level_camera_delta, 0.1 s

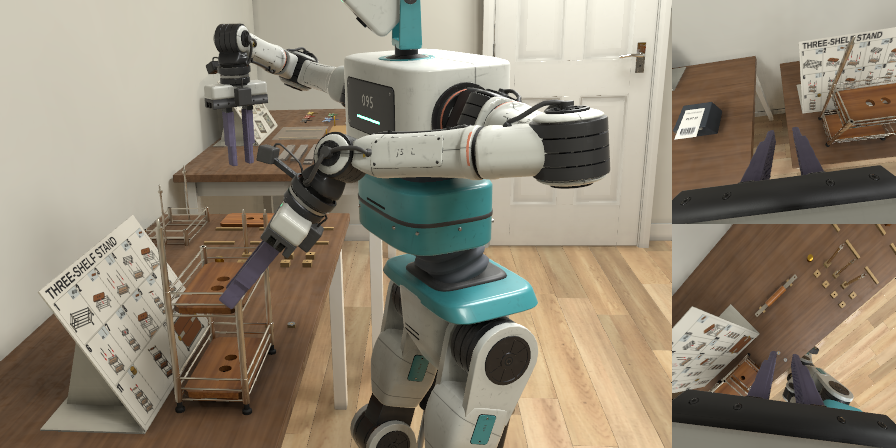R -225 365 1620, 0 100 -1, 85 1 53, 28. L -166 425 1009, -64 76 6, 10 0 100, 32. Base. Camera 729, -1 31 95, 100 4 0

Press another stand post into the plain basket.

R509518549501511499500 L500500500500500500500 B500500500
